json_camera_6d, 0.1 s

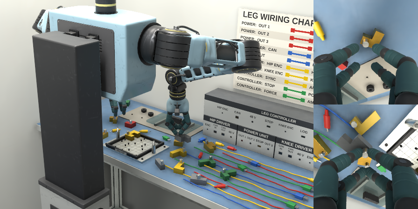R 80 92 1679, 3 89 45, -100 0 7, 5, tips 19 -11 130, 19 10 130, -19 5 129, -19 -5 129. L -166 28 1927, 6 92 40, -31 -36 88, 19, tips 19 18 131, 19 -18 131, -19 -18 131, -19 18 131. Base. Camera 787, 1 -93 -37
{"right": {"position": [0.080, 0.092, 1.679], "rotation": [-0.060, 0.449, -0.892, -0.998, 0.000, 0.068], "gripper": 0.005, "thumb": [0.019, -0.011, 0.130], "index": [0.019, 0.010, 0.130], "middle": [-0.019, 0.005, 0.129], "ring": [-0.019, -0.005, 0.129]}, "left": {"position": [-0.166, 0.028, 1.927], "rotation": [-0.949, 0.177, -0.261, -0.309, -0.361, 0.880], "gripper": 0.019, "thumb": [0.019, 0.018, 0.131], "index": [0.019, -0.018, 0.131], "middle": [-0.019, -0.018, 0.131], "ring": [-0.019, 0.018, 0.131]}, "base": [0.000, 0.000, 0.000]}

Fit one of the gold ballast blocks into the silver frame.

{"right": {"position": [0.014, 0.088, 1.687], "rotation": [0.010, 0.439, -0.898, -0.999, 0.036, 0.006], "gripper": 0.000, "thumb": [0.019, 0.010, 0.119], "index": [0.019, -0.021, 0.110], "middle": [-0.019, -0.023, 0.109], "ring": [-0.019, 0.023, 0.109]}, "left": {"position": [-0.167, 0.028, 1.927], "rotation": [-0.949, 0.177, -0.261, -0.309, -0.360, 0.880], "gripper": 0.019, "thumb": [0.019, 0.018, 0.131], "index": [0.019, -0.018, 0.131], "middle": [-0.019, -0.018, 0.131], "ring": [-0.019, 0.017, 0.131]}, "base": [0.000, 0.000, 0.000]}
